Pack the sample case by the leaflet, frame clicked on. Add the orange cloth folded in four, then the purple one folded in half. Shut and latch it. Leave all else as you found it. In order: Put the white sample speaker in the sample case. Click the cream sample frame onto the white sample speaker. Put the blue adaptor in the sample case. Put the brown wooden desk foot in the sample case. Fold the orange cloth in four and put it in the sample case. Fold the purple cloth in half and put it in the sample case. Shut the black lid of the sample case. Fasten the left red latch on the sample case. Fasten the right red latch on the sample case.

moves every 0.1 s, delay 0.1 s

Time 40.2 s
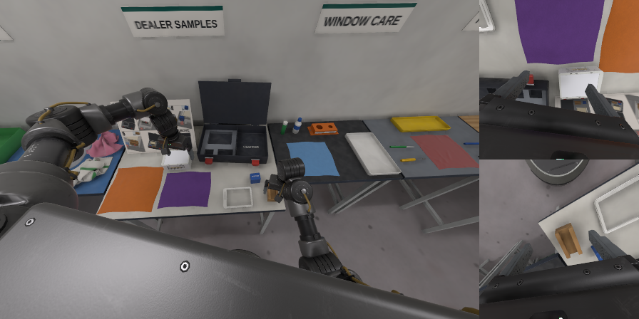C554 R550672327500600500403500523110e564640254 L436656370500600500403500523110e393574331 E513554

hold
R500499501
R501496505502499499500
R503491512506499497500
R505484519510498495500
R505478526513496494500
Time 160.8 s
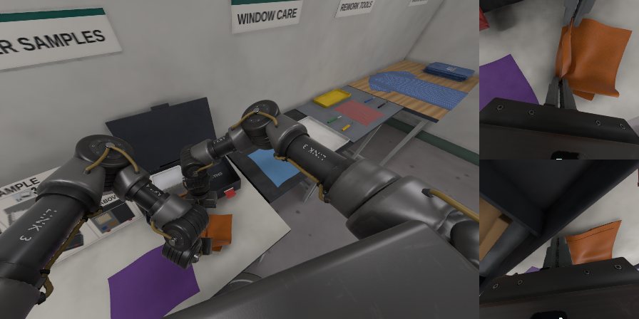C548 R470665322499598479600500498003e522564341 L470666295501596528600500498006e430568312 E483548

hold
R504490500 L502492500
R508479500 L506480500
R510472501 L510472500
R512471500 L511468500
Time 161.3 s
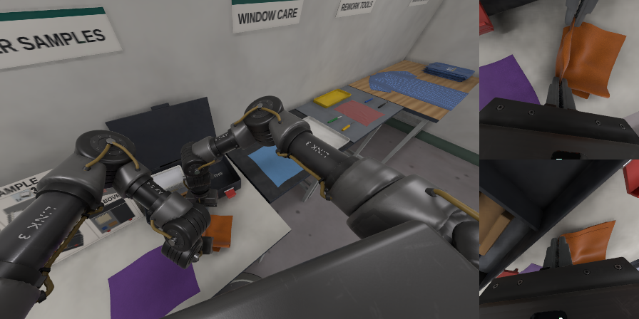C548 R472659321499598479600500498003e526558343 L472660295501596528600500498004e435561313 E483548

R513467499 L512465500
R514464499 L513463500e523457501
R515462500 L515460501e527442497
R518463501500501500500 L515461502500501500500e522444493
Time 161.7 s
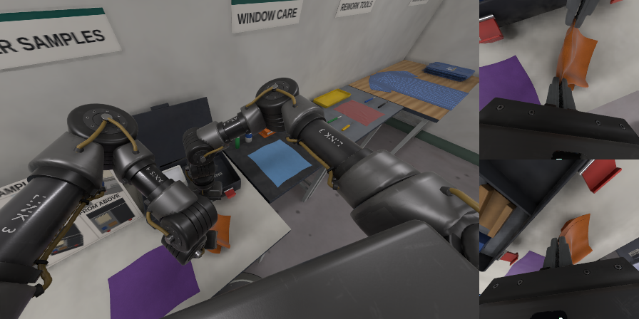C548 R478644321499598480600500498003e534548346 L477645295501596528600500498004e445542314 E483548

R521470503500507500500 L514469506500507501500
R522479506500513501500 L511480511500514501500
R523490511500520501500 L506490516501520502500
R524498513500524502500 L504497519501524502500
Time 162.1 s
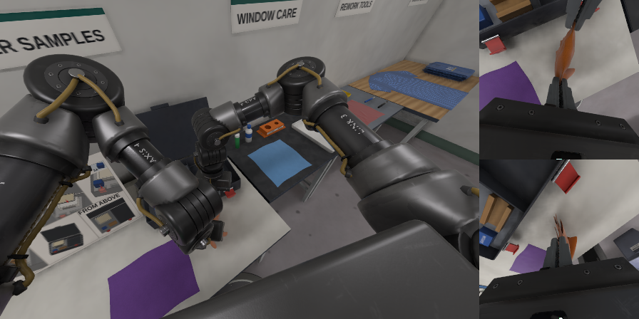C548 R486633324495598481599502484003e547542350 L482633299503596528599502484004e442531313 E483548

R526501513501526502500 L505500521502526502500
R527501513502527502500e542503505 L505501522502527502500
R526502512501527502500e539504502 L505501523502527502500
R524502510501526502500e538505501 L506501523501527502500
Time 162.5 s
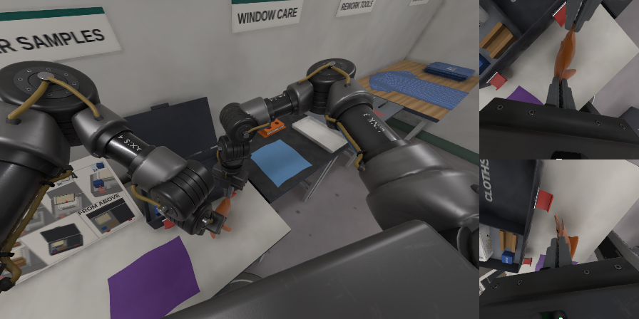C548 R498633329485598486585505448003e566544352 L484633308510596527585506448004e429536312 E483548

R523502509501526503500e534505498 L506502524501527502500
R523501509502526502500 L506501525502526502500
R520502507501522502500 L505501522502523502500
R516501505501517502500 L505501516501518501500
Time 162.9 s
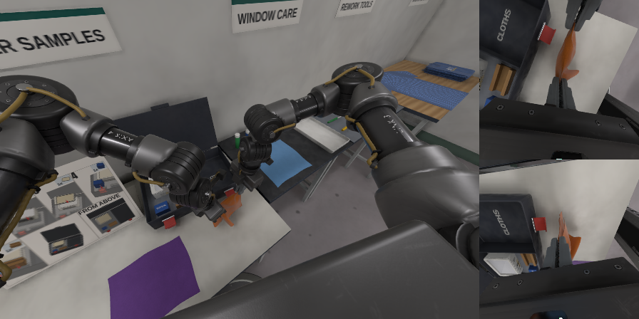C548 R508634333478598495559509420003e580546351 L487634318517596524559510420004e422539311 E483548

R509500503501510501500 L503500508501510500500
L500500503
L499500500500501500500
hold
